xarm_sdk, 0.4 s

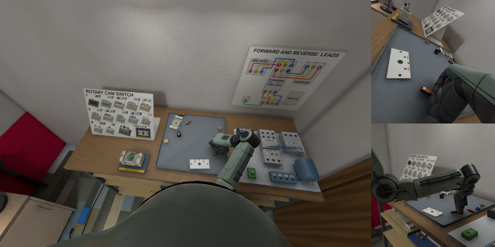R 571 -83 -3, 0 0 -100, 47 88 0, 0, tips 22 43 128, 24 69 130, 8 53 78, -13 51 69. Base. Camera 103 15 833, 60 13 -79, 21 -98 0
arm.set_servo_cartesian([571.3, -83.3, -3.1, 179.9, 0.1, 151.8])
arm.set_gripper_position(0)
arm.move_thumb(22.3, 42.9, 128.1)
arm.move_index(24.4, 69.4, 130.1)
arm.move_middle(8.1, 53.2, 77.9)
arm.move_ring(-13.4, 50.6, 68.7)
base.move(0.0, 0.0, 0.0)

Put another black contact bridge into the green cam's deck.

arm.set_servo_cartesian([571.2, -83.3, 12.1, 179.9, 0.1, 151.8])
arm.move_thumb(23.1, 45.3, 126.8)
arm.move_index(25.2, 66.8, 128.6)
arm.move_middle(8.2, 53.1, 78.3)
arm.move_ring(-13.3, 50.7, 68.6)
